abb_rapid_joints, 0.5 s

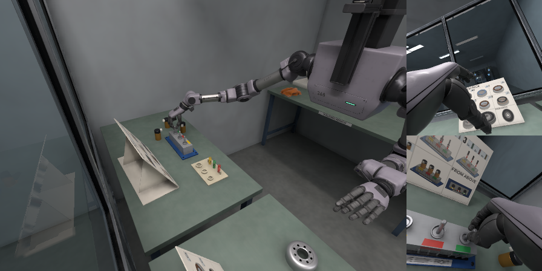R joints 22 47 55 53 -47 -12, 521 -693 113, 9 1 -100, 96 -29 8, 4, tips 15 36 124, 21 54 125, 5 56 126, -12 43 55, -28 40 51. L joints -31 6 138 0 -17 24, 411 263 280, 78 -24 -58, -62 -22 -75, 96, tips 15 12 123, 26 -105 124, 5 -106 125, -16 -106 122, -40 -102 103. Torso joints 588. Base. Camera 960 384 786, -44 -72 -54, -85 52 0
T_ROB_R: MoveAbsJ [22.4,47.3,54.9,52.9,-46.6,-12.0], vmax, fine, tool0;
T_ROB_R: g_MoveTo 4.3;
T_ROB_R: Set_thumb [15.1,36.0,124.1];
T_ROB_R: Set_index [21.0,54.1,125.5];
T_ROB_R: Set_middle [5.0,56.4,126.0];
T_ROB_R: Set_ring [-11.8,43.2,55.5];
T_ROB_R: Set_little [-27.8,40.4,50.7];
T_ROB_L: MoveAbsJ [-31.4,6.3,138.3,-0.2,-17.1,24.3], vmax, fine, tool0;
T_ROB_L: g_MoveTo 96.0;
T_ROB_L: Set_thumb [15.0,12.0,123.1];
T_ROB_L: Set_index [25.9,-105.4,124.4];
T_ROB_L: Set_middle [5.0,-106.2,125.3];
T_ROB_L: Set_ring [-16.1,-106.3,121.7];
T_ROB_L: Set_little [-39.7,-102.0,103.2];
Set_torso [588.3];
Set_base [0.0,0.0,0.0];

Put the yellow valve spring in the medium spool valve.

T_ROB_R: MoveAbsJ [7.5,54.6,74.8,62.4,-47.0,4.1], vmax, fine, tool0;
T_ROB_R: g_MoveTo 36.5;
T_ROB_R: Set_thumb [15.1,19.4,124.2];
T_ROB_R: Set_index [22.7,72.5,125.4];
T_ROB_R: Set_middle [5.0,72.8,125.0];
T_ROB_R: Set_ring [-11.7,41.2,62.7];
T_ROB_R: Set_little [-27.6,38.8,56.4];
T_ROB_L: MoveAbsJ [-31.4,6.2,138.3,-0.2,-17.2,24.1], vmax, fine, tool0;
